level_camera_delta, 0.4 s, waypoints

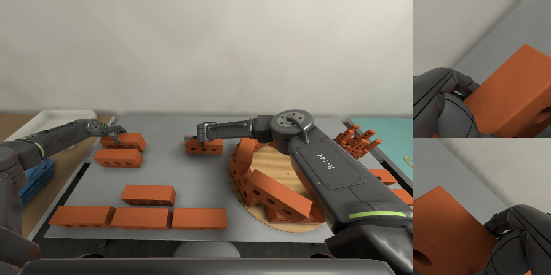R -20 571 471, -1 100 2, 0 -2 100, 54, tips 12 4 105, 17 70 105, 3 70 105, -11 70 102, -24 70 92. L -453 566 480, 1 100 -3, -5 -3 -100, 54, tips 12 -7 105, 18 -74 106, 3 -73 105, -11 -73 102, -23 -73 91. Base. Head 0 49. Camera 660, 0 75 66, 100 0 0

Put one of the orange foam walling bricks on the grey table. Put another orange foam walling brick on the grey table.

R500519500501501499485t500541492i499476495m500490498r501493499l501498500 L499526500500502501485t501458487i499521497m501516497r501508500l500502501 B500500500
